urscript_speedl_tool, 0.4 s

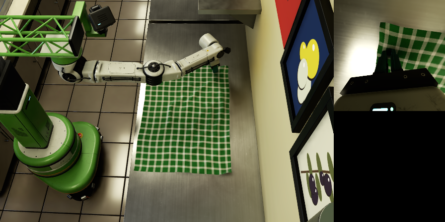R 200 1423 1187, 22 97 6, 27 0 -96, 13. Camera 2339, -4 84 54, 100 5 0

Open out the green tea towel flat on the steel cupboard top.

speedl(in_tool([0.010, 0.000, 0.002, 0.00, 0.00, 0.00]), a=5)
rq_move(219)
